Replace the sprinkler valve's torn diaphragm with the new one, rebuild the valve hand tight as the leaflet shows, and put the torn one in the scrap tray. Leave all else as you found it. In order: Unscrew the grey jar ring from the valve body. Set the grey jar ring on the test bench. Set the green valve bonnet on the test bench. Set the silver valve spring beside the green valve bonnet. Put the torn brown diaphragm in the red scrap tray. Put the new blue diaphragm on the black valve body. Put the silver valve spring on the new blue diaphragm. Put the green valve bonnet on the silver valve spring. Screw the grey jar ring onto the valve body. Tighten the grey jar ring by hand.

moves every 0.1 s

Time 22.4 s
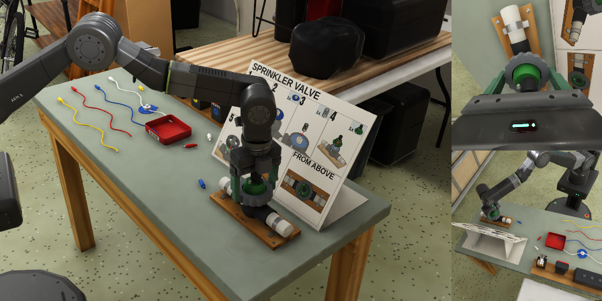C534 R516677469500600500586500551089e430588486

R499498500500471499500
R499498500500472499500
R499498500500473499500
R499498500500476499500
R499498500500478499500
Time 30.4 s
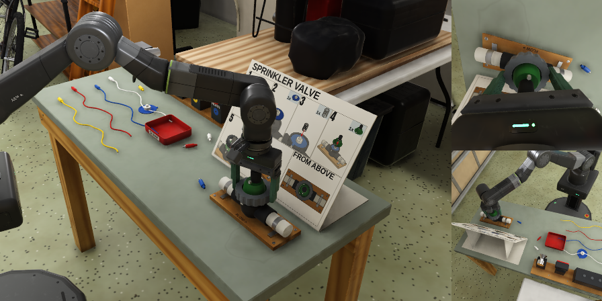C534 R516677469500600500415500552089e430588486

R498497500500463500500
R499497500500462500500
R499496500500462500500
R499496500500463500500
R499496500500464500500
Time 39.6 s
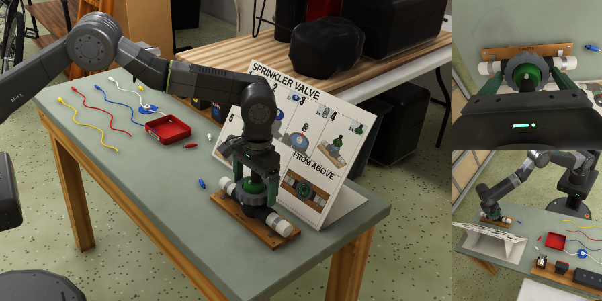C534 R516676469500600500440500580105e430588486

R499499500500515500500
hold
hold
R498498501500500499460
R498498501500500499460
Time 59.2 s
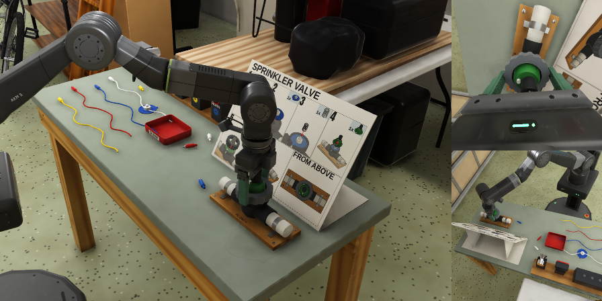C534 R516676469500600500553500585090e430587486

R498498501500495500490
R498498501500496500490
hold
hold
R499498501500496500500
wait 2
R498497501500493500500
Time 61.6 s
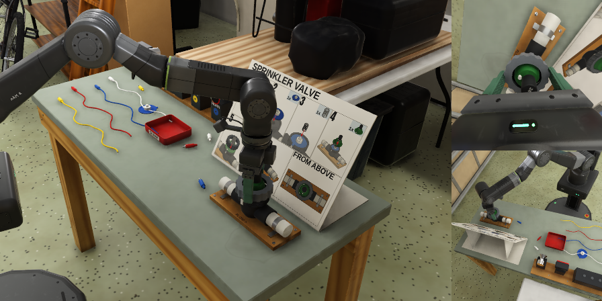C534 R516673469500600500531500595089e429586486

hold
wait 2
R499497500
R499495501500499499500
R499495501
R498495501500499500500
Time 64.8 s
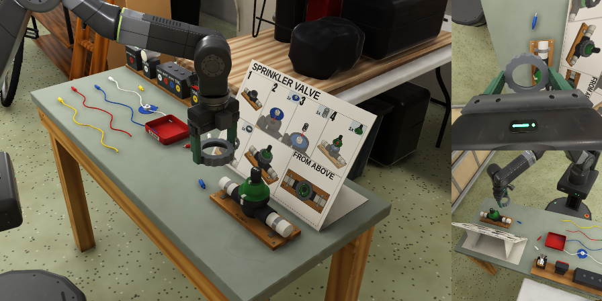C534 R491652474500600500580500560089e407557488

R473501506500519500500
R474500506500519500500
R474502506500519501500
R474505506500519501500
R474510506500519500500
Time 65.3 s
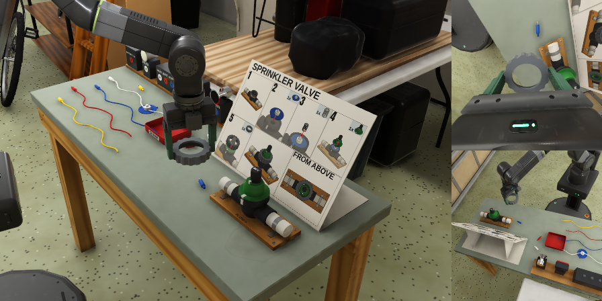C534 R478654477500600500596500528089e398550490

R475515506500518500500
R480525505500516500500
R486534503500514500500
R492539502500510500500
R496538501500506500500
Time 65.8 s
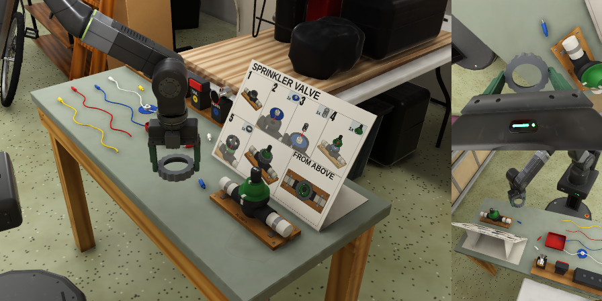C534 R469669480500600500600500501089e399551491

R499536500500504500500
R499533500500503500500
R499528500500503500500
R499524501500503499500
R499520501500502499500
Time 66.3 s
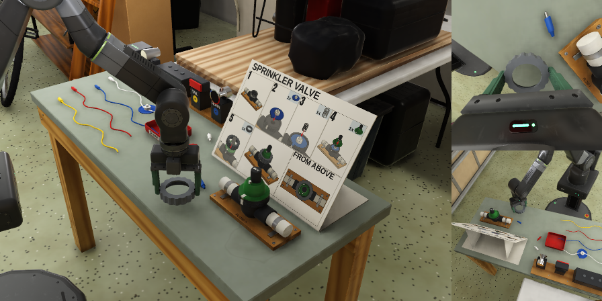C534 R469686480500600500600500494089e408558492

R499517501500501500500
R500513500500501500500
R500509500
R499504500
hold
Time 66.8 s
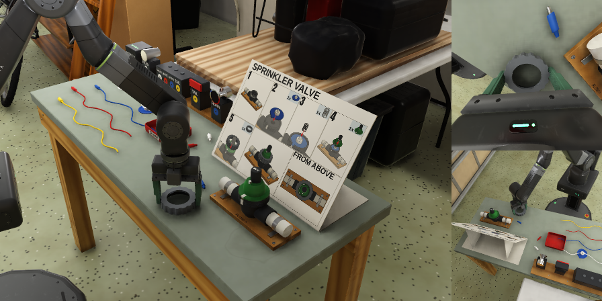C534 R469693480500600500600500493089e412562492

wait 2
R499500500
hold
R499501500
R499501501
hold
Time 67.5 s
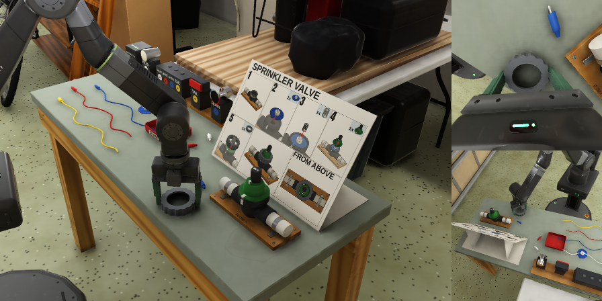C534 R469693480500600500600500493089e412563492

hold
R499499500
hold
hold
R499500500
hold
hold
R499500500500501500516
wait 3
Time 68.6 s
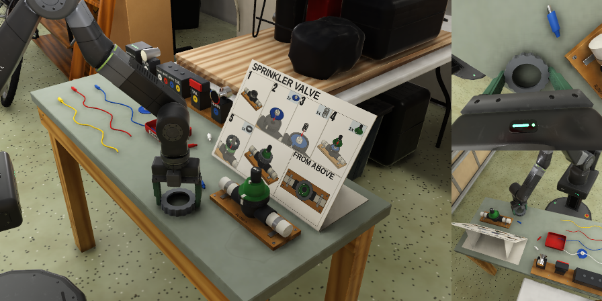C534 R469694480500600501600500492089e412563492

hold
hold
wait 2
R499495501
R499490500
R499484500
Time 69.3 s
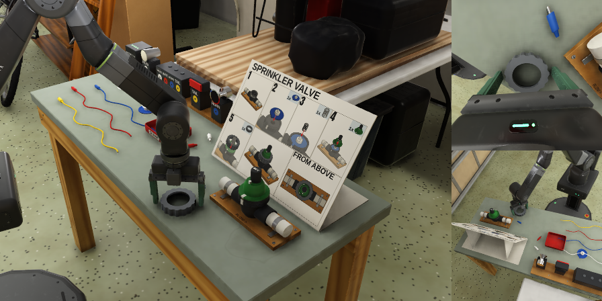C534 R469693480500600501600500492105e411562492

R499479500
R499474501
R500470501500501500495
R506466500500503500500
R513465498500506500486
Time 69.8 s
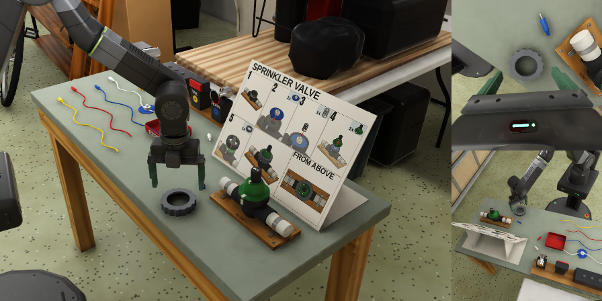C534 R470678480500600501599500490100e404555491

R520466496500509500500
R525469494500512500490
R528472493500514500500
R530474493500515500490
R532476493500516500500
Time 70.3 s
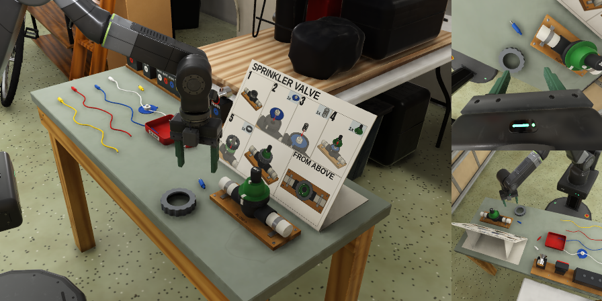C534 R484662476500600501595500468071e405556489

R533478493500516500491
R535482494500517500500
R537486494499518500494
R536491494499518500500
R533496493500518499496
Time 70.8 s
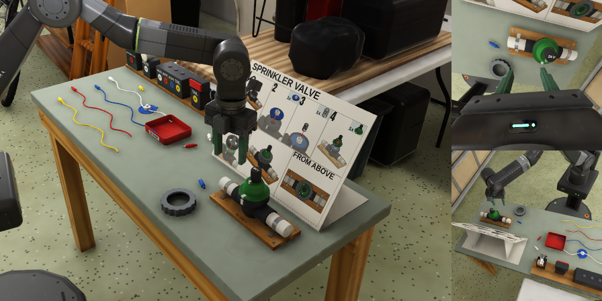C534 R502654473499600500582500443056e416567488

R529498494500516499500
R524498495500514500497
R519502497500511500500
R514506497500508499500
R507509498500504499500
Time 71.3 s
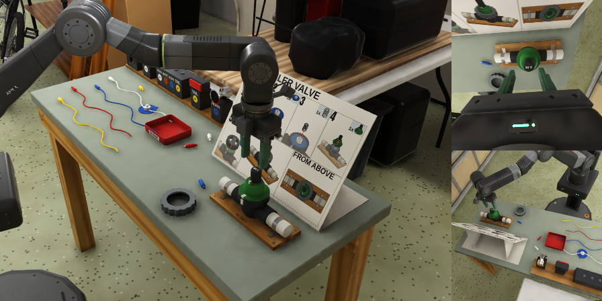C534 R516655470499600500563500423049e426581486

R502508499
hold
R498500501500500500500
hold
hold
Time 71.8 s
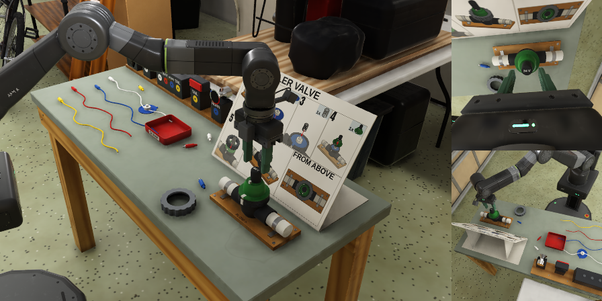C534 R517657470500600500562500422049e427582486

R499502500500500500503
R499506501500500500495
R499510501
R498511501500500499492
R499512500
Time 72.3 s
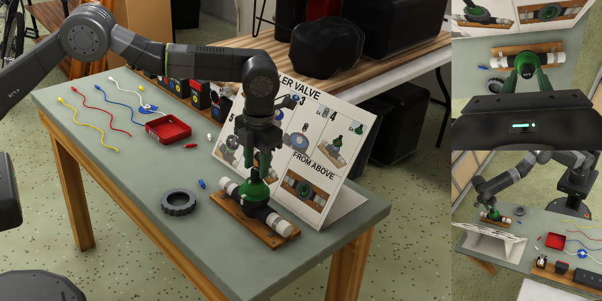C534 R517662470500600500562500422041e427583486

R499512501500500500500
R500511501
R499508501
hold
R498500500500500500503
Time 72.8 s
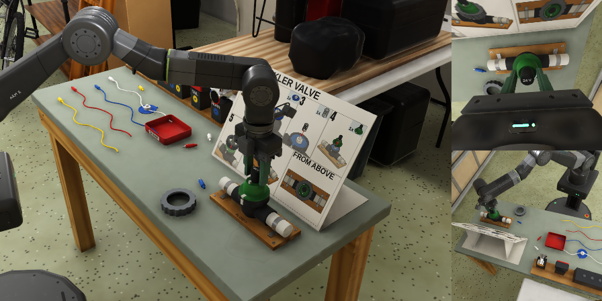C534 R517666470500600500562500422041e428585486

R499499500
R499499501500500500460
R499499501
hold
hold
hold
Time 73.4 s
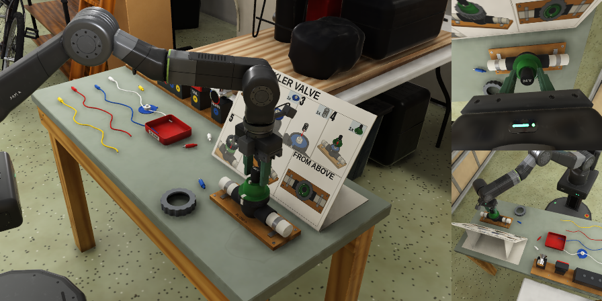C534 R517667470500600500562501422044e429585486

hold
hold
hold
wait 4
R499497500
R498496501
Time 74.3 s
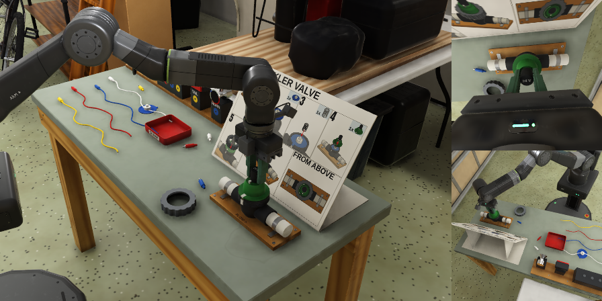C534 R517666470499600500562501422025e429585486

R498494501
R498494500
R499494500
R499495500
R499496501
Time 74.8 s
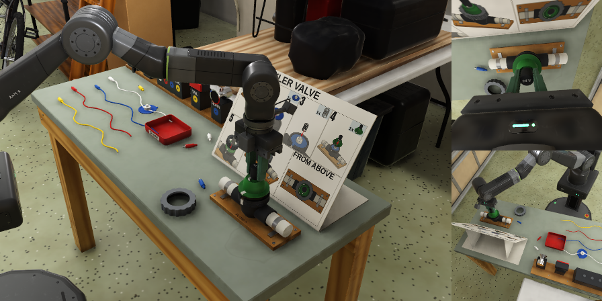C534 R517664470500600500562501422025e428584486

hold
hold
hold
R499494500
R498489500
R498485500
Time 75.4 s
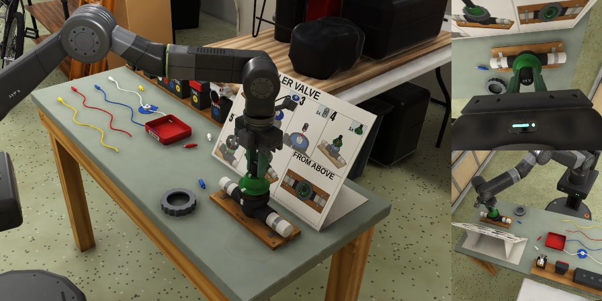C534 R517662470500600500562501422025e428584486

R498483500
R498479499
R497475499
R491477496
R483482492
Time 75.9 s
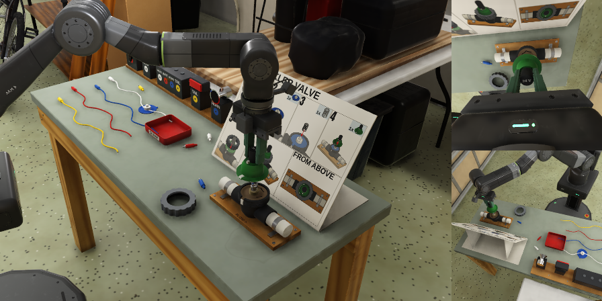C534 R515651469500600500562501422025e425579486

R474492486
R468500483
R465505482
R465508483
R468515485
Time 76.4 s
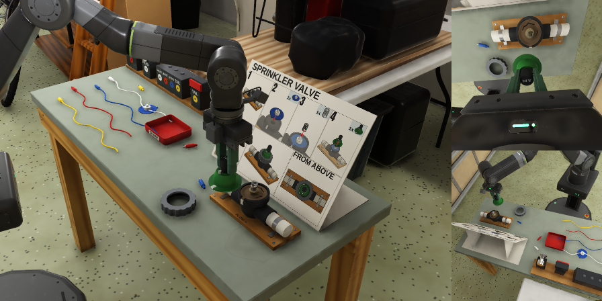C534 R498653460500600501562500422025e414565482

R473522488
R482529492
R489533495
R495534499
R498531501
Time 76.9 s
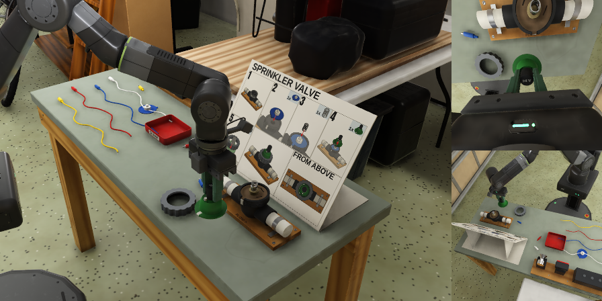C534 R492670456499600500562501422025e414565480

R498527501
R498522501
R498518501
R499515500
R499511500
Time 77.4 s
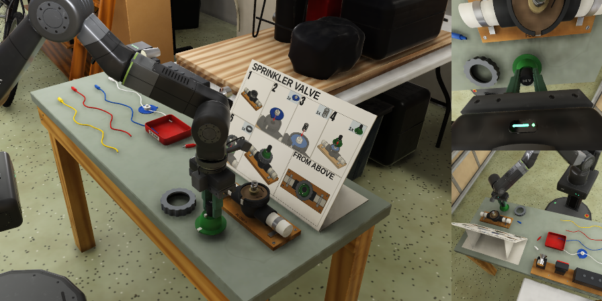C534 R491681457499600500562501422025e418570479

R499507500
R499503501
hold
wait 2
R499499500
R499500500
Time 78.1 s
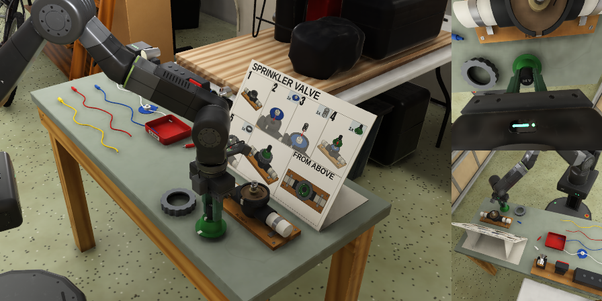C534 R491683457500600500562501422025e419571479

R499501500
R499502501
R499502501
R499501501
R499500500
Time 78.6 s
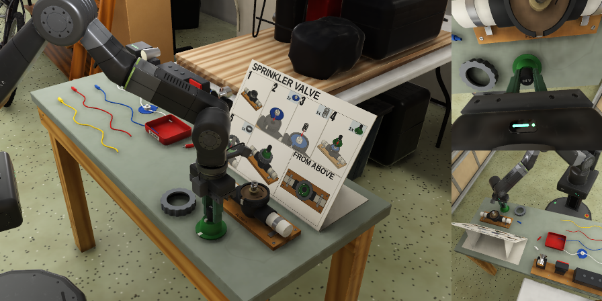C534 R492685457499600500562501422025e420572479

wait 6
R499500501
hold
hold
R499500500500500499517
hold
hold
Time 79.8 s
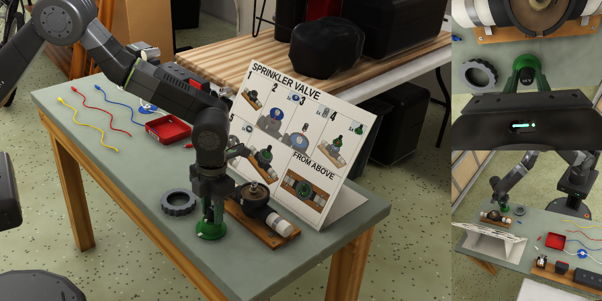C534 R492685457500600500562500422042e420572479

hold
hold
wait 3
R499495501
R499489501
R499483501
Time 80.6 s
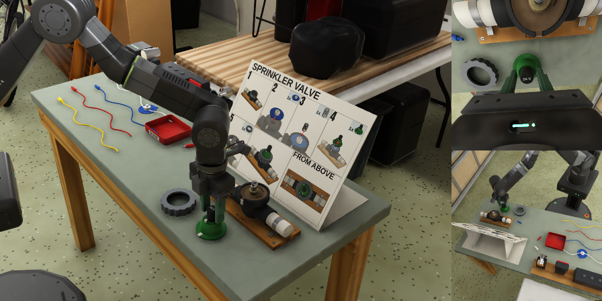C534 R492682457500600500562500422042e419571479

R499480501
R499475500
R500470499500500500503
R504466502
R510466506
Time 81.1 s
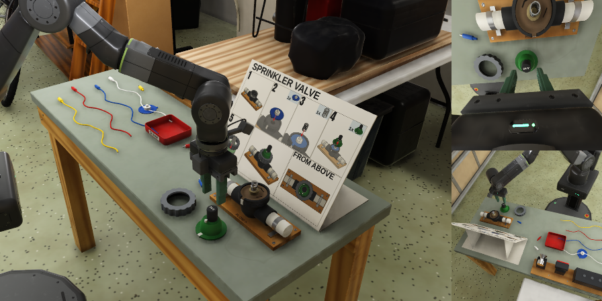C534 R493668457501600500562500422043e414565480

R521474512
R529484516500500501493
R533492518
R532495518500500500491
R528497517
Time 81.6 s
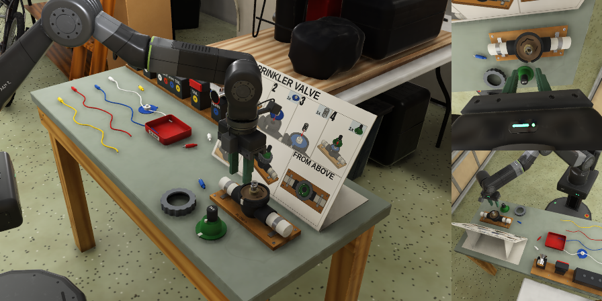C534 R508661465499600500562501422036e421574484

R524499515
R517505511
R510511506
R503512502
R500509501
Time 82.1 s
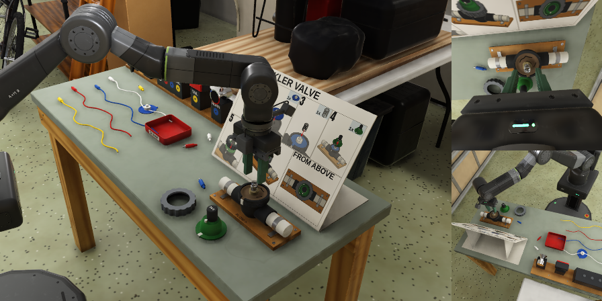C534 R516665469499600500562501422036e428583486

R498504500
R499501500
hold
hold
R498502500500500500503
R498504500500500500496
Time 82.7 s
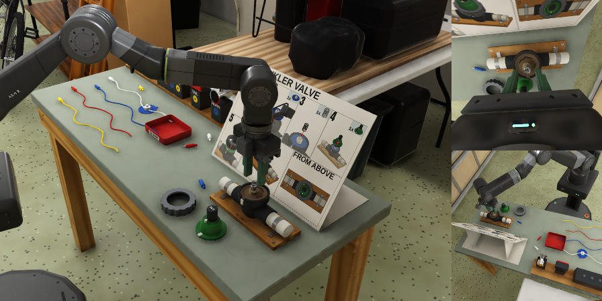C534 R516666469500600500562501422036e428584486

R499506500
R499507501500500499493
R499507500
R498506500500500500491
R498507500
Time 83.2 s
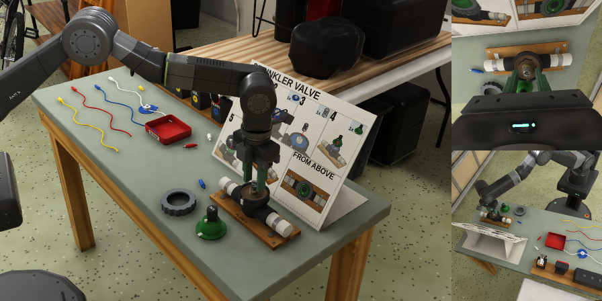C534 R516671469500600501562501422027e429585486

R499506500
hold
hold
hold
R499499500500500500497
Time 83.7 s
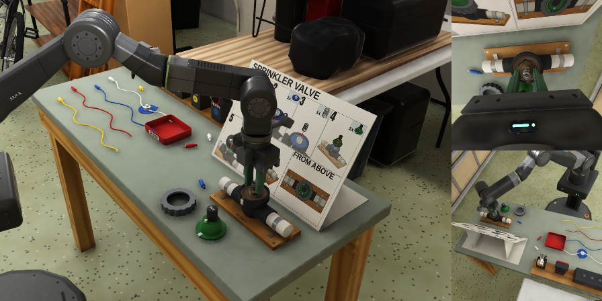C534 R516673469500600501562501422027e429586486

R499499500500500500497
hold
R498499501500500499497
hold
R499498501499500500497
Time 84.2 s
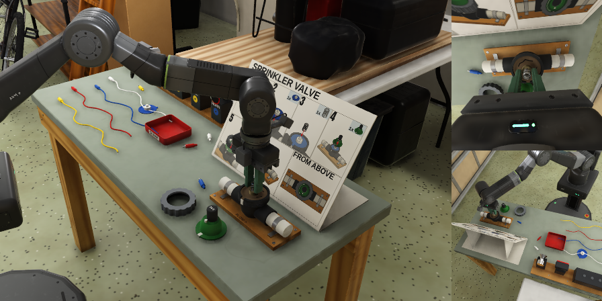C534 R516673469500600501562500422018e429586486

hold
R499499500500500500497
hold
R498499500500500500497
R499499501
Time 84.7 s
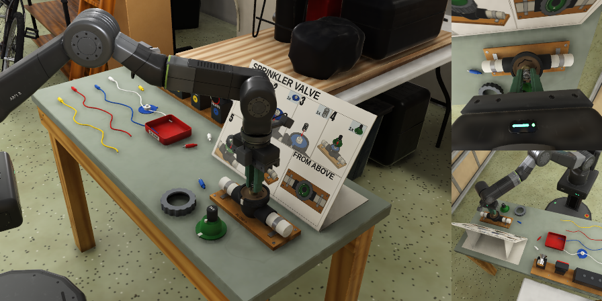C534 R516672469500600500562500422015e429586486

R499499501500500500497
R499499501500500500497
R498499500500500500497
R499499500500500500497
R499499500500500500497
R499499501500500500497
R498497501500500499497
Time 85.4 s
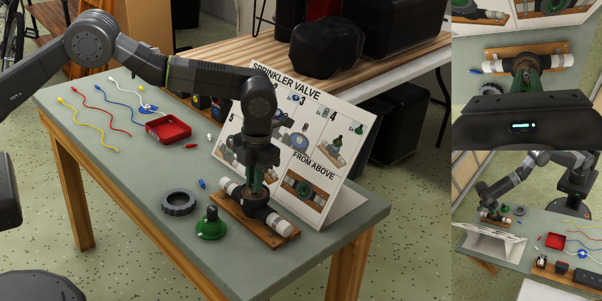C534 R516672469500600500562500422015e429586486

R498494501500500499497
R498490500500500500497
R499486500500500500497
R498484498500500500497
R496482494500500500497
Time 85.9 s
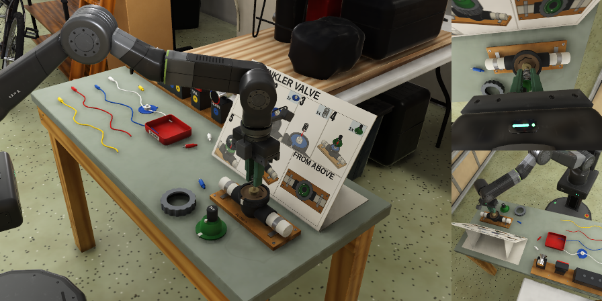C534 R516668469500600500562500422015e428584486

R494486486500500500497
R491493477500500500497
R489500470500500500497
R487503466
R486506463500500500497
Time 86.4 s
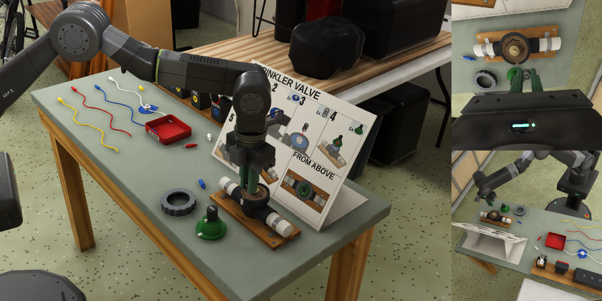C534 R511665456500600500562501422015e425580479

R485509463500500500497
R487516469
R491525478499500500497
R495531487
R498532494
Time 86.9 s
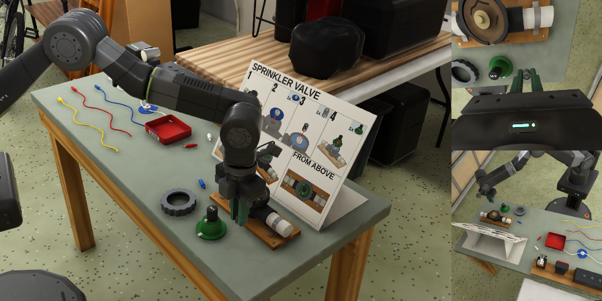C534 R506676441499600500562501422015e426582471

R499529498
R499526500
R499521501500500499497
R499517501
R499513501500500500497
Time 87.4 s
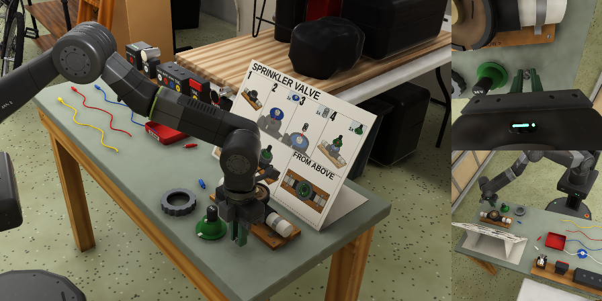C534 R506689441500600500562500422015e429588471

R499509500
R499505500
hold
hold
hold
R499500501500500499497
